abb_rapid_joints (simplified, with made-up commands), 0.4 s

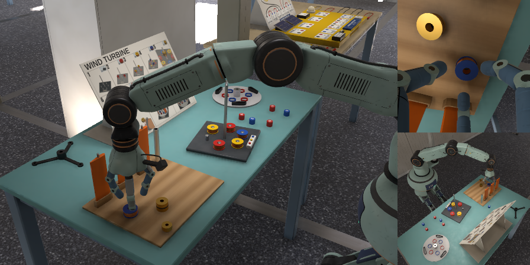R joints -32 57 48 -6 67 -35, 547 363 62, -1 0 -100, 35 94 -1, 50, tips 0 -33 146, 28 17 147, -28 16 147. Torso joints 230. Base. Camera -2 970 713, 44 -75 -50, -86 -50 0
MoveAbsJ [-32.5,56.8,48.4,-5.6,67.2,-35.4], v10, fine, tool0;
g_MoveTo 49.6;
Set_thumb [0.0,-32.9,146.5];
Set_index [28.2,16.7,147.0];
Set_middle [-28.4,16.3,146.6];
Set_torso [230.0];
Set_base [0.0,0.0,0.0];

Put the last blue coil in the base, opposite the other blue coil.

MoveAbsJ [-32.5,59.2,45.3,-5.5,67.4,-35.4], v40, fine, tool0;
g_MoveTo 49.8;
Set_thumb [0.0,-32.5,146.4];
Set_index [28.2,16.9,147.0];
Set_middle [-28.1,16.1,146.5];
